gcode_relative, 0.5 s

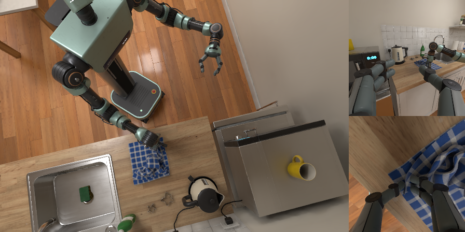R 516 -290 22, 7 0 -100, 21 -98 1, 10, tips 0 -13 145, 12 14 146, -12 14 146. L 575 182 269, 34 -94 -1, -94 -33 -7, 50, tips 0 34 145, 12 -33 147, -12 -33 147. Camera 627 -266 1225, -9 14 -99, 85 52 0

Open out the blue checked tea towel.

T1 G91 G1 X1.5 Y-4.5 Z-0.2 A0.0 B0.0 C0.0 S0.0
T1 M100 (thumb) 0.0 7.6 0.0
T1 M100 (index) 0.0 -7.2 0.1
T1 M100 (middle) 0.0 -5.7 0.1
T2 G91 G1 X0.0 Y0.0 Z0.0 A0.0 B0.0 C0.0 S50.4
